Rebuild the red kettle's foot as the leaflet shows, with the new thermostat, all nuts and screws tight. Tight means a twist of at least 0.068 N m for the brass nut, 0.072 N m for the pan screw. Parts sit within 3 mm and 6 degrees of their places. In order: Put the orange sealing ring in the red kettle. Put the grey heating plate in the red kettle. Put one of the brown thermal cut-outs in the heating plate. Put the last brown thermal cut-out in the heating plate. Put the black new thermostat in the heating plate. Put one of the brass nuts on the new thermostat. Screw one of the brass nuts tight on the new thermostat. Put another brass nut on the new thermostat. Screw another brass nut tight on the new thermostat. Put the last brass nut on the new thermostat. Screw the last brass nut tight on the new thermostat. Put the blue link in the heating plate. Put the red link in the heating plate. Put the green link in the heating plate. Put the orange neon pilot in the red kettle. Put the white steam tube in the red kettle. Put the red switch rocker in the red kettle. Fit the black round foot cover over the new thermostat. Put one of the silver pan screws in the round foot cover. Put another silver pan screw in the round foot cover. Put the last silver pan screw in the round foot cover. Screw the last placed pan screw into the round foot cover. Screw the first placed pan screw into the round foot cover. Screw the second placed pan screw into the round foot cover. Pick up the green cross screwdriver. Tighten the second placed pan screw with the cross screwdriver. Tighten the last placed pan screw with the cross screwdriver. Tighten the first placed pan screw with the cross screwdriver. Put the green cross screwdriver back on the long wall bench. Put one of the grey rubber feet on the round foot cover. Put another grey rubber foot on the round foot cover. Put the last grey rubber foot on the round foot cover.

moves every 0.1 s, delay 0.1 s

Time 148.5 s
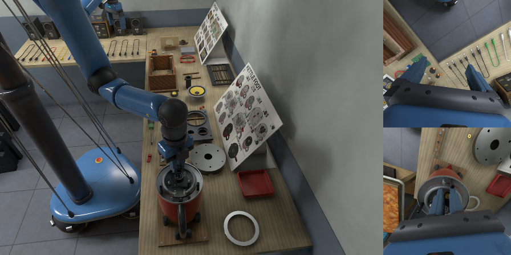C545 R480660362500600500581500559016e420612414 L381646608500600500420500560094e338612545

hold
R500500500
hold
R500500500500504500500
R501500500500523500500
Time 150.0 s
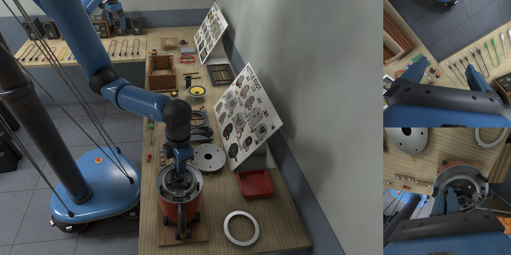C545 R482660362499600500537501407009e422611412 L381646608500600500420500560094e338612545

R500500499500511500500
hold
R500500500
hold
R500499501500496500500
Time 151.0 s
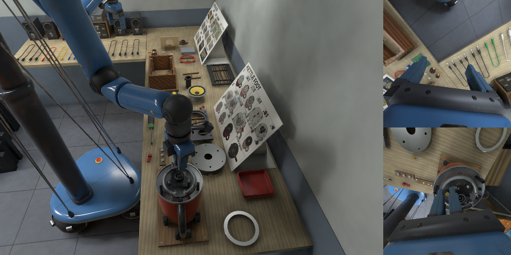C545 R482656362499600500562500421016e422611412 L381646608500600500420500560094e338612545

R497502501500446500500
R497506501501445500500
R497509500501445500500
R497508499500446500500
R497505499500450500500
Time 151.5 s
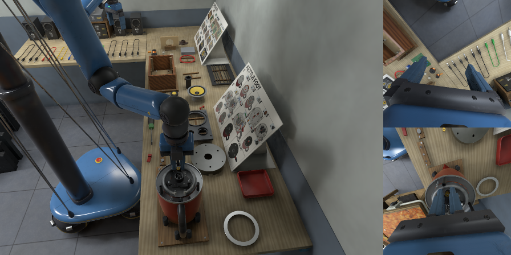C545 R480659363500600500599500514016e420612413 L381646608500600500420500560094e338612545

R498502499500469500500
R500501499500489500500
hold
hold
R500499500
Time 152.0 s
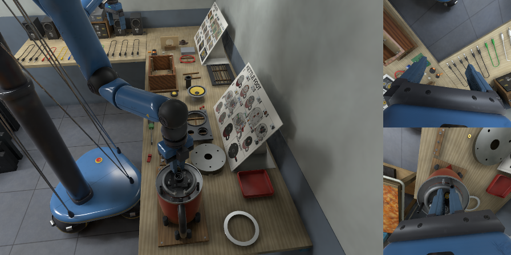C545 R480660362500600500581500559016e420612413 L381646608500600500420500560094e338612545

R499499500500500500484
hold
hold
hold
hold
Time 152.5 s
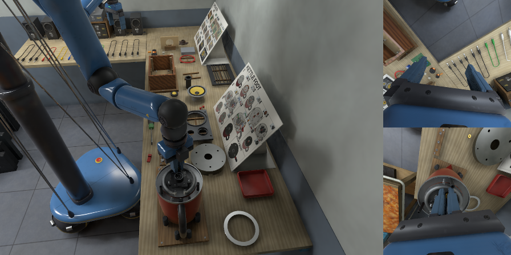C545 R479660362500600500581500559009e419612414 L381646608500600500420500560094e338612545

hold
R501499500500504500500
R502500501500523500500
R503500501499544500500
R503500500500553500500
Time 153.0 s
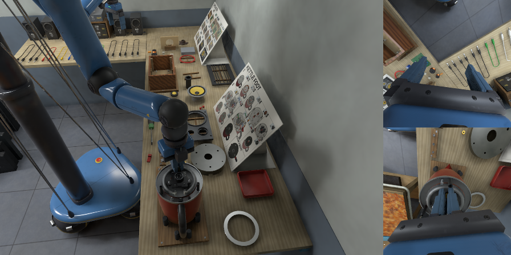C545 R480660362500600500593500537009e420612413 L381646608500600500420500560094e338612545

R503500500500554500500
R503500499500555500500
R502500499500555500500
R502500498499555500500
R502500498499551500500
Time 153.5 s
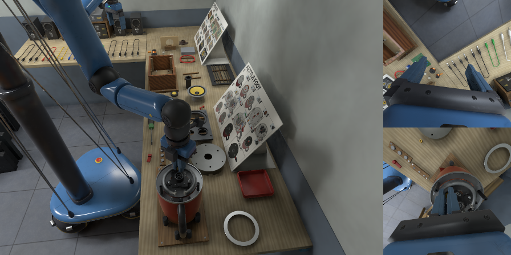C545 R482660362499600500579501438009e421611413 L381646608500600500420500560094e338612545

R501500499500531499500
R500500499500511499500
R500500500500502500500
hold
R500500500500504500500
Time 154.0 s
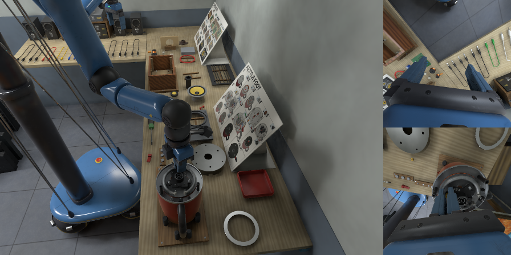C545 R482660362500600500550500413009e421611413 L381646608500600500420500560094e338612545

R500500499500523500500
R500499498500540500500
R500499498500530500500
hold
hold
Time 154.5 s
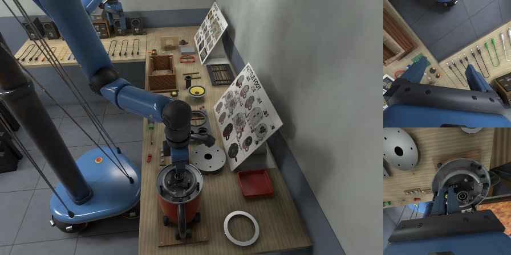C545 R482660361500600500511500401009e421611412 L381646608500600500420500560094e338612545

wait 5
R499499500500500500514
R499499500500500500504
hold
hold
hold
R500499500
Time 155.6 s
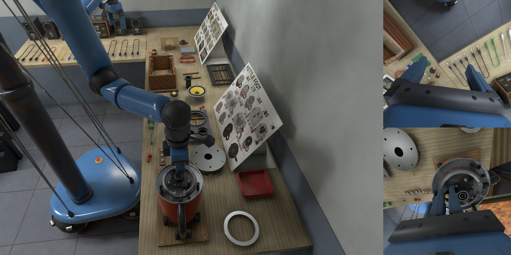C545 R482660361500600500511500401013e421611412 L381646608500600500420500560094e338612545

R501495501500488500500
R502489503500466500500
R501488503500450500503
R497494501500446500500
R495499501500446500500
